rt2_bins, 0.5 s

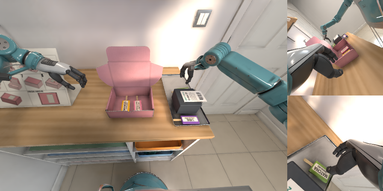R 624 -273 89, 0 0 -100, 99 11 0, 49, tips 15 15 124, 21 78 125, 4 79 125. L 502 282 162, 2 -25 -97, -7 96 -25, 36, tips 15 -21 124, 21 -72 125, 4 -73 125. Base. Camera 167 -4 452, 67 -3 -74, -4 -100 0

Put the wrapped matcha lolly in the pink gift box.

0 131 126 123 128 128 128 126 128 128 128 128 128 128 128 128 128 128 128 128 128 128 128 158 128 128 128 128 128 128 128 128 128 128 128 128
